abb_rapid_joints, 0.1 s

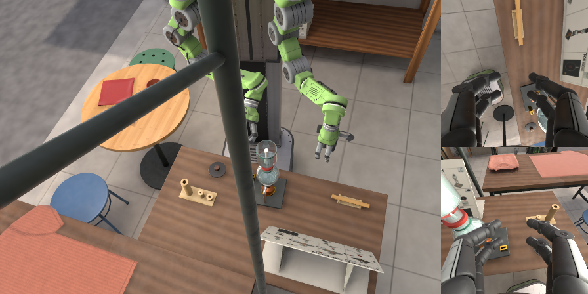R joints -63 -37 58 82 93 106 -51, 414 17 1001, 79 -21 -58, -25 -97 0, 42, tips 18 -29 147, 18 29 147, -18 29 147, -18 -29 147. L joints 30 -29 68 75 136 134 -97, 419 367 976, 15 -2 -99, 93 -33 15, 47, tips 18 31 146, 18 -32 146, -18 -32 146, -18 32 147. Torso joints 807. Base. Camera 1244 255 2273, -52 -21 -83, -18 98 -13
T_ROB_R: MoveAbsJ [-63.2,-37.2,57.8,81.9,93.4,105.8,-50.7], vmax, fine, tool0;
T_ROB_R: g_MoveTo 42.1;
T_ROB_R: Set_thumb [18.3,-29.3,146.7];
T_ROB_R: Set_index [18.4,28.8,146.7];
T_ROB_R: Set_middle [-18.4,29.1,146.7];
T_ROB_R: Set_ring [-18.4,-28.9,147.0];
T_ROB_L: MoveAbsJ [30.1,-29.3,67.7,74.9,135.6,134.4,-97.3], vmax, fine, tool0;
T_ROB_L: g_MoveTo 46.8;
T_ROB_L: Set_thumb [18.5,31.2,146.1];
T_ROB_L: Set_index [18.4,-31.6,146.2];
T_ROB_L: Set_middle [-18.4,-31.9,146.1];
T_ROB_L: Set_ring [-18.4,31.7,146.9];
Set_torso [807.4];
Set_base [0.0,0.0,0.0];

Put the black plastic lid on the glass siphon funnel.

T_ROB_R: MoveAbsJ [-61.4,-39.8,52.0,83.4,96.4,98.4,-42.8], vmax, fine, tool0;
T_ROB_R: g_MoveTo 42.3;
T_ROB_R: Set_thumb [18.3,-29.3,146.6];
T_ROB_R: Set_index [18.4,28.6,146.7];
T_ROB_R: Set_middle [-18.4,28.9,146.7];
T_ROB_R: Set_ring [-18.4,-29.5,146.9];
T_ROB_L: g_MoveTo 46.6;
T_ROB_L: Set_thumb [18.9,30.8,146.1];
T_ROB_L: Set_index [18.4,-31.4,146.2];
T_ROB_L: Set_middle [-18.4,-31.3,146.1];
T_ROB_L: Set_ring [-18.4,31.6,146.9];
Set_base [0.2,-0.2,0.0];
